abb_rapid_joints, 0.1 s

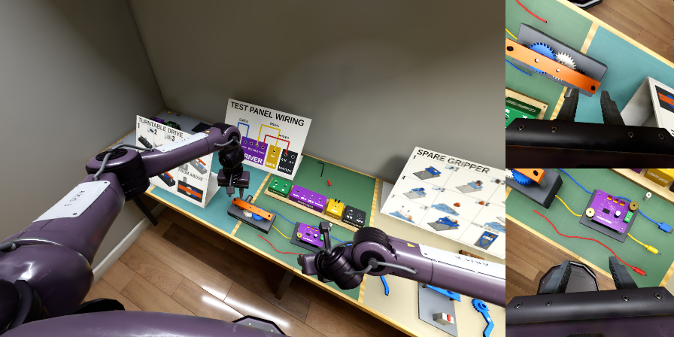R joints 62 51 -101 122 -48 -47 -56, 372 -120 123, 35 12 -93, 32 -95 -1, 60. L joints 68 25 -82 59 -78 -16 126, 563 176 119, -1 0 -100, -10 100 0, 34. Torso joints 870. Base. Camera 134 16 779, 65 14 -75, 20 -98 0
T_ROB_R: MoveAbsJ [61.7,51.0,-101.2,122.3,-48.3,-47.0,-55.5], vmax, fine, tool0;
T_ROB_R: g_MoveTo 59.9;
T_ROB_L: MoveAbsJ [67.7,25.1,-82.3,58.9,-77.6,-15.9,126.4], vmax, fine, tool0;
T_ROB_L: g_MoveTo 34.2;
Set_torso [870.1];
Set_base [0.0,0.0,0.0];

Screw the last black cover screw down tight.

T_ROB_L: MoveAbsJ [64.9,24.8,-77.2,57.3,-78.7,-19.9,149.1], vmax, fine, tool0;
